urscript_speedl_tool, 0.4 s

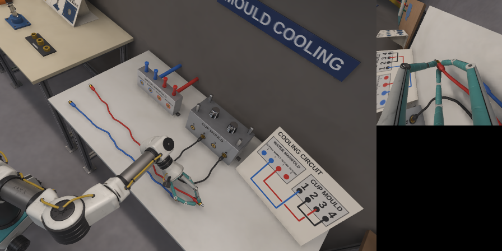R 204 953 307, 68 57 -46, -47 82 33, 15, tips 0 -13 199, 13 5 199, -13 5 199. Base. Camera 1030, 14 81 57, 98 -18 0

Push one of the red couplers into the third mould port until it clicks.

speedl(in_tool([-0.079, -0.014, -0.060, 0.04, -0.55, -0.37]), a=5)
rq_move(254)
set_thumb([0.000, 0.000, 0.000])
set_index([-0.002, 0.002, -0.002])
set_middle([0.000, 0.000, 0.000])
set_base([0.000, 0.000, 0.000])
